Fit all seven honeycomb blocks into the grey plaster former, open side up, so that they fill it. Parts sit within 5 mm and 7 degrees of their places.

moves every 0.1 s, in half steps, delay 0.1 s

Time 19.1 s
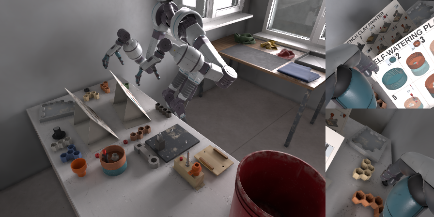C536 R396698679500600500409500459119t521487652i530630654m506630655e460734744 L473677574500600500591500541119t521514652i530370654m506370654e598676575

hold
Ri499500500m500498500
Ri497500500m500476498
Ri494500500m501446482
Ri493500499m502434454
Rm502452449
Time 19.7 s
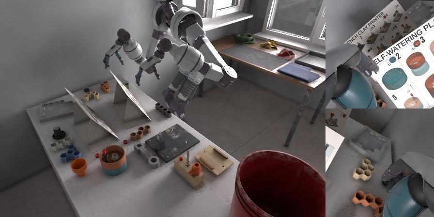C536 R396698679500600500409500459089t521486652i523627654m507565622e460734744 L473677574500600500591500541119t521514652i530370654m506370654e598676575

Rm502479463
hold
Rm500498492
Ri499499500m500500494
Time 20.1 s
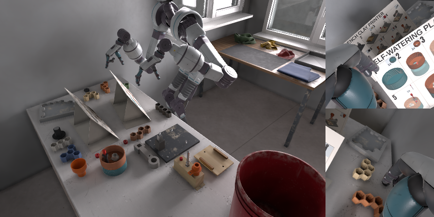C536 R396698679500600500409500459083t521486652i522625654m508554597e460734744 L473677574500600500591500541119t521514652i530370654m506370654e598676575

R504502500500496500500t500503501i499496500
R512504503498488500500t500504501i500496500e497504526
R520510505496480498500t500504501i500499499e494506550
R526518509496476498500t500505501e491506568
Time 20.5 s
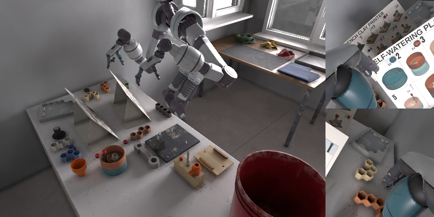C536 R399700680501600499414500450074t522491653i522615657m508555593e459735749 L473677574500600500591500541119t521514652i530370654m506370654e598676575

R530522509494470496500i500506498e494504580
R534526510494466496500t500508502i500501500m500500499e494502588
R533526512492464494500t500501500i500507498m500500501e494498592
R533530516494464494500t500501500i500505499m500500501e502500582
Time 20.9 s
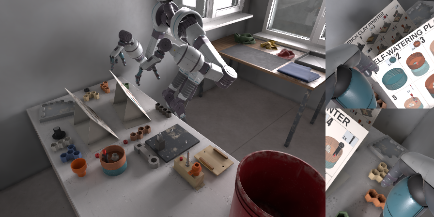C536 R405704682503600496426500433068t522496654i522616657m508555592e458735767 L473678574500600500591500541119t521514652i530370654m506370654e598676575

R529526517494466494500t500510501i500494501m500500498e515502565
R529528517494466492500t500522502i500482502m500499496
R527530519494464492500t500525502i501477502
R527532519494464492500t500490498i500511497m500500502
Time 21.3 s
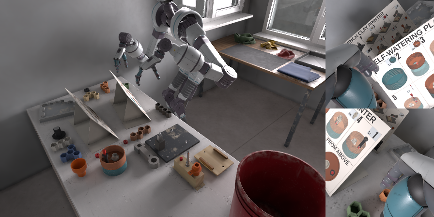C536 R412711685509599494448500415039t522517656i522599658m508554590e461735779 L473677574500600500591500541119t521514652i530370654m506370654e598676575

R525532523494464494500t500489498i500514498m500501502
R500500500500500500500t500497499i500505499m500501498
Rt500514500i500486501m500500496
Ri500485501m500500496
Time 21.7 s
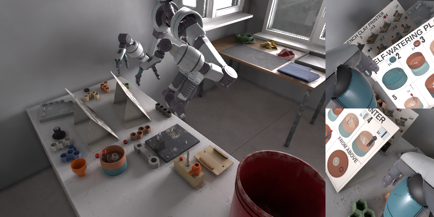C536 R412711685509599494448500415050t522510655i522607657m508555589e462735780 L473678574500600500591500541119t521514652i530370654m506370654e598676575

Rm500500496
Rm500500496
Rt500482498i500518497m500500506
Rt500478498i500522497m500500507
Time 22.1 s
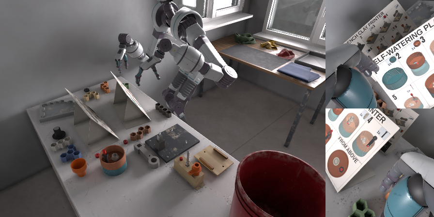C536 R412711685509599494448500415043t522514655i522602657m508554586e462735780 L473678574500600500591500541119t521514652i530370654m506370654e598676575

Rm500500507
hold
hold
B499504501
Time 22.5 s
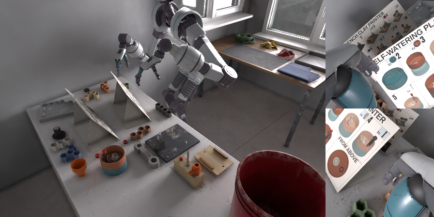C536 R412711685509599494448500415071t521496653i522620655m508554593e462735780 L473678574500600500591500541119t521514652i530370654m506370654e598676575

B498510503
B497516506
B496523508
B495528510
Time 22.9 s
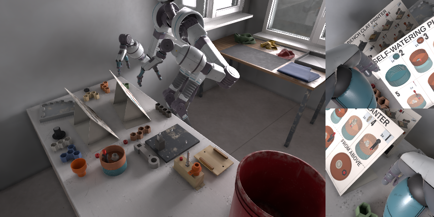C536 R416711679509599494449500414071t521496653i522620654m508554593e464735774 L478677569500600500590500543119t521514652i530370654m506370654e604676571

B494532511
B494535512
B493536513
B493535513
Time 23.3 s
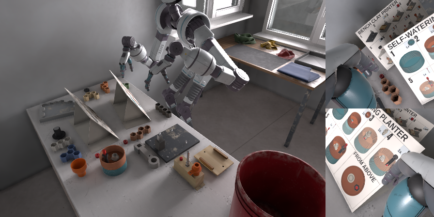C536 R426711663509599495452500412071t521496653i522620654m508554593e471735760 L492677555500600500589500546119t521514652i530370654m506370654e617676561

B494533512
B495530510
B495526509
B496520507
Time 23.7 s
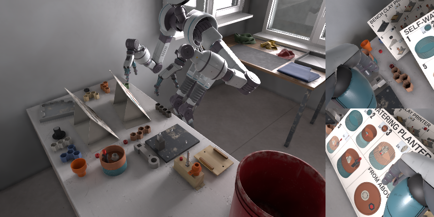C536 R435711648509599495455500411071t521496653i522620654m508554593e477735747 L505678542500600500587500548119t521514652i530370654m506370654e630676553

B497514505
B499507502
B500502505
B500500514
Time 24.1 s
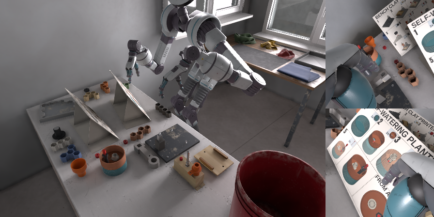C536 R439711644509599495456500410071t522496653i522620654m508554593e479735743 L510678539500600500587500550119t521514652i530370654m506370654e634676551

B500501528
B501502541
B501503553
B500504563
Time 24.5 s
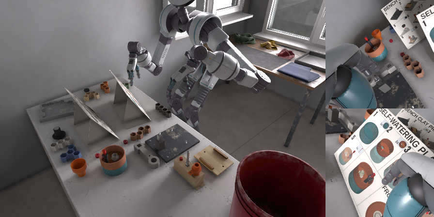C536 R446711627510599497468500405071t521496653i522620654m508554593e475735733 L531678532500600500580500561119t521514652i530370654m506370654e649676559

B500505570
B501505575
R502498500 B501504578
B500504579
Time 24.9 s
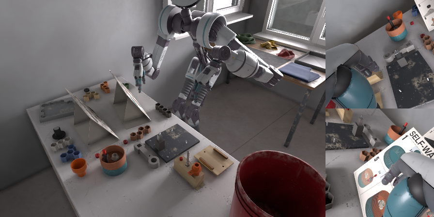C536 R462711605510599499487500401071t521496653i522620654m508554593e469735712 L563677528500600500567500575119t521514652i530370654m506370654e677676579

B500504577
B501504573
B501504566
B500503557
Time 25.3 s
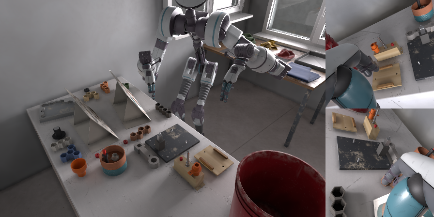C536 R486711583510599501510500401071t522496653i522620654m508554593e468735690 L602677531499600500547500588119t521514652i530370654m506370654e699676605

B500502545
B500502533
B500501520
hold
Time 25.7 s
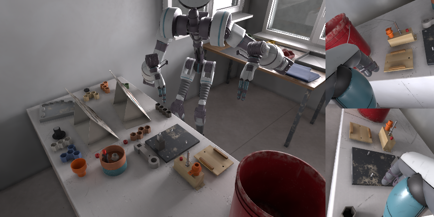C536 R497711576510599502519500402071t522496653i522620654m508554593e469735680 L617677535500600500540500592119t521514652i530370654m506370654e708676619

hold
hold
hold
hold
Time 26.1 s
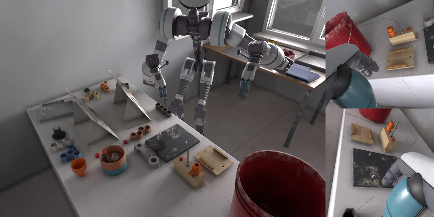C536 R496711576510599502518500402071t522496653i522620654m508554593e469735680 L616677535500600500540500592119t521514652i530370654m506370654e708676619

hold
Re474492505
Re439478511
Re417466514
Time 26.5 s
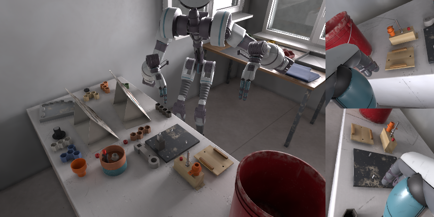C536 R496711576510599502518500402071t522496653i522620654m508554593e464733681 L616678535500600500540500592119t521514652i530370654m506370654e708676619

Re415460514
Re415458514
Re417454512
Re421450510
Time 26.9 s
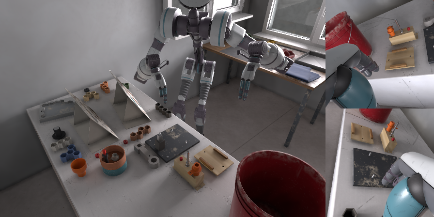C536 R496711576510600502518500402071t522496653i522620654m508554593e446725683 L616678535500600500540500592119t521514652i530370654m506370654e708676619

Re424448508
Re426446508
Re430442505
Re434440503
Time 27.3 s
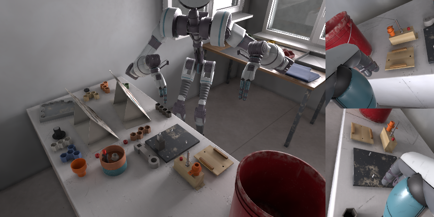C536 R496711576510600502518500402071t522496653i522620654m508554593e431713684 L616677535500600500540500592119t521514652i530370654m506370654e708676619

Re436440501
Re440438499
Re446440499
hold
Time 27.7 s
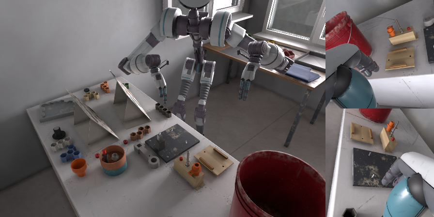C536 R496711576510600502518500402071t522496653i522620654m508554593e418701683 L616677535500600500540500592119t521514652i530370654m506370654e708676619

hold
hold
hold
hold
R500510506500492498500
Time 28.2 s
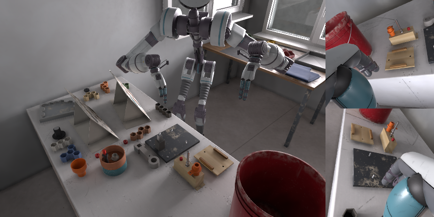C536 R496711576510599502518500402071t522496653i522620654m508554593e417700683 L616677535500600500540500592119t521514652i530370654m506370654e708676619

R499522514500484496500
R499538524502478496500
R499548530502472494500
R500556532502466494500
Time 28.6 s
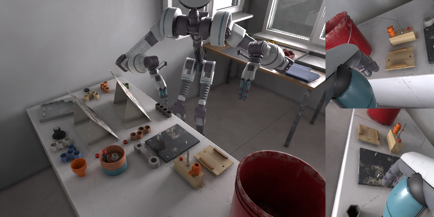C536 R496717580512599504530500405071t522496653i522620654m508554593e415697690 L616677535500600500540500592119t521514652i530370654m506370654e708676619

R500560534502464492500
R501558530502468492500
R501552528504470494500
R503542522504476496500
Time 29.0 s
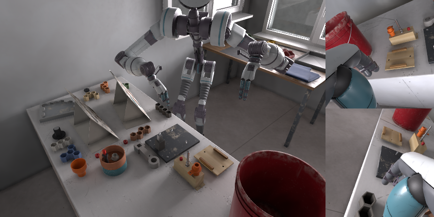C536 R497730588515598510555500416071t522496653i522620654m508554593e413695697 L616677535500600500540500592119t521514652i530370654m506370654e708676619

R501530516502484496500
R502516508502492496500e496492504
R500506504e496494500
R500500500500500500500
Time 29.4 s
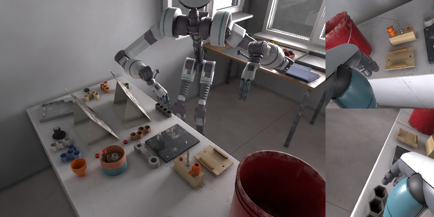C536 R497734590516598513561500421071t522496653i522620654m508554593e412693698 L616677535500600500540500592119t521514652i530370654m506370654e708676619

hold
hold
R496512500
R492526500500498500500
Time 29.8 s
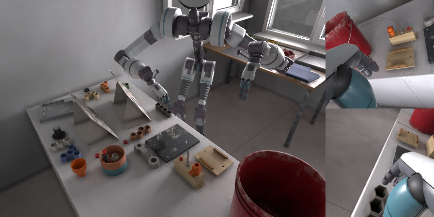C536 R497734590516598512561500421071t522496653i522620654m508554593e412694699 L616677535500600500540500592119t521514652i530370654m506370654e708676619

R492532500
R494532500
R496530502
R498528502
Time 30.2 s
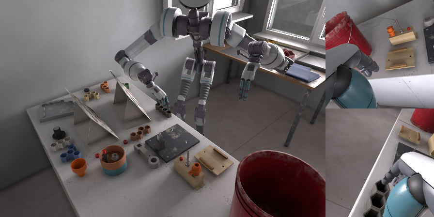C536 R495741590516598513562500421071t522496653i522620654m508554593e413695700 L616677535500600500540500592119t521514652i530370654m506370654e708676619

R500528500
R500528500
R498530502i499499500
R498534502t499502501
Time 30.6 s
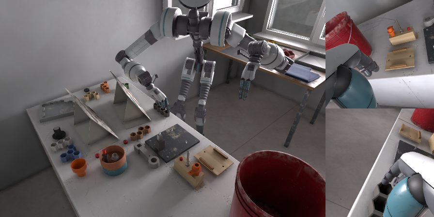C536 R495743590516598511562499421073t522494652i522620654m508554593e413695701 L616677535500600500540500592119t521514652i530370654m506370654e708676619

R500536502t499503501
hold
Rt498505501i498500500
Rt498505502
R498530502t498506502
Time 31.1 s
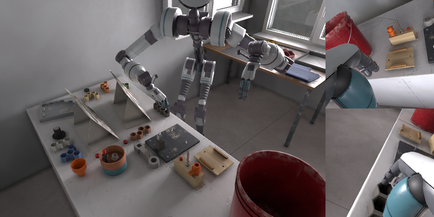C536 R495743590516598511562499422074t522493653i522620654m508554593e413696701 L616677535500600500540500592119t521514652i530370654m506370654e708676619

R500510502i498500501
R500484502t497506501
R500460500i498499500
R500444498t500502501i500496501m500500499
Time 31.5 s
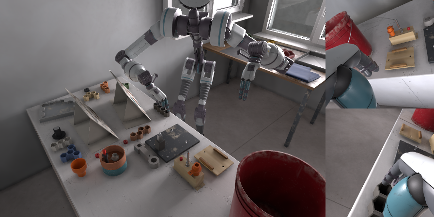C536 R495739590515598513562500421068t520499654i520620655m508554593e412694700 L616678534500600500540500592119t521514652i530370654m506370654e708676619

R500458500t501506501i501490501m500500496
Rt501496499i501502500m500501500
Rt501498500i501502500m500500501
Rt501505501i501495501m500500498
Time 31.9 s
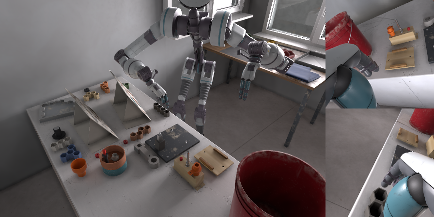C536 R495734590515598512562500421069t521498654i521619656m508555592e411693699 L616677535500600500540500592119t521514652i530370654m506370654e708676619

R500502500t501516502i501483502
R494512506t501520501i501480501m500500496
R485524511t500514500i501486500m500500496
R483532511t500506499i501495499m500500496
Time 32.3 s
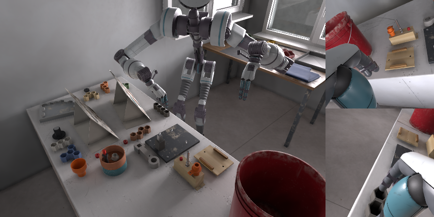C536 R494736591516598512562500421039t522517656i522598657m508555587e411692701 L616677535500600500540500592119t521514652i530370654m506370654e708676619

R488532507t499479497i499522497m500500505
R494530504
R498530502m500500506
R500528500
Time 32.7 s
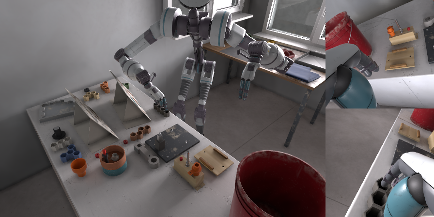C536 R492743592516598513562500421068t521498653i521618655m508554592e412693703 L616677535500600500540500592119t521514652i530370654m506370654e708676619

R500524500
R500518500i500501500
R500514502
R500508502
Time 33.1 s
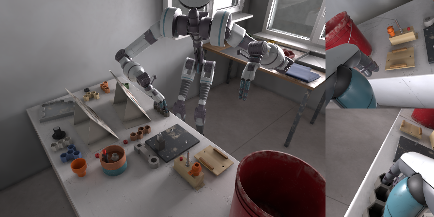C536 R492747592516598512562500421071t521496653i521620654m508554593e413694704 L616677535500600500540500592119t521514652i530370654m506370654e708676619

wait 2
Rt500503500i500498500
Rt500506500i500494500
Rt500509500i500491500
Rt500510500i500490500
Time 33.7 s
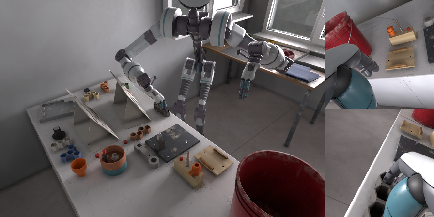C536 R492747592516598512562500421062t521502653i521615654m508554593e413694704 L616677535500600500540500592119t521514652i530370654m506370654e708676619

Rt500505500i500500501
Rt501510501i501490501m500500499
Rt501521501i502478501m500500496
Rt502530499i503468499
R500498500t501530499m500500496
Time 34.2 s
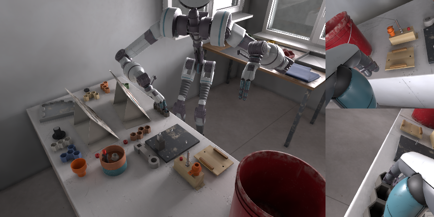C536 R492747592515598512562500421059t521504654i522613655m508554589e413694704 L616677535500600500540500592119t521514652i530370654m506370654e708676619

R500488500m500500496
R500472500m500500496
R498452500m500500496
R496438498
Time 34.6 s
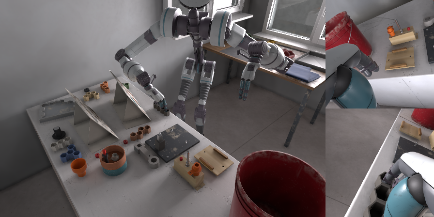C536 R492742592515598512562500421058t521505654i522612655m508554585e411693704 L616677535500600500540500592119t521514652i530370654m506370654e708676619

R481428489500504500500m500500496
R463426482500510500500
R445420475500516500500m500500497
R439416475502518500500m500501498
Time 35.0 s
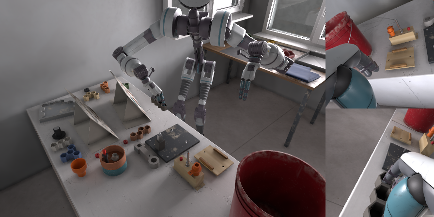C536 R485727589516598511556500417058t521505654i522612655m508555581e407686702 L616677535500600500540500592119t521514652i530370654m506370654e708676619

R437412473500518500500
R439412473500518500500
R439410473500518500500
R437408475500518500500
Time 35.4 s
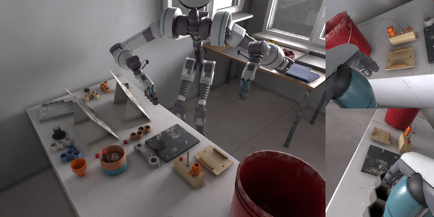C536 R472708583517598509545500411059t521505654i522612655m508556579e402678701 L616677535500600500540500592119t521514652i530370654m506370654e708676619

R437408477500518500500t503529499m500500499
R435410477500518500500
R437412479500518500500e480456491
R437412481500518500500
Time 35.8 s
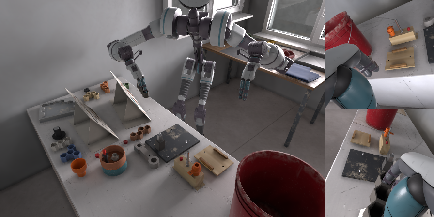C536 R457687578519598506531500405059t522505654i522612655m508556578e398669700 L616678535500600500540500592119t521514652i530370654m506370654e708676619

R431416479500520500500
R425424478500522500500
R417440478500526500500
R407458479500528502500
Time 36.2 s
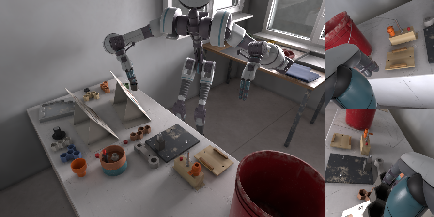C536 R443674573520598504517500402059t522504654i522612655m508556578e395662698 L616677535500600500540500592119t521514652i530370654m506370654e708676619

R399476481500530502500
R393490483500530500500
R391500485500532500500
R388508489500532502500
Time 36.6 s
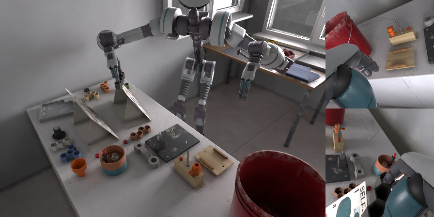C536 R422671569521598500495501400059t522504654i522612655m508556578e394658701 L616677535500600500540500592119t521514652i530370654m506370654e708676619

R388510493500532504500
R388508497500534502500
R390506501500534502500
R390504503498534502500
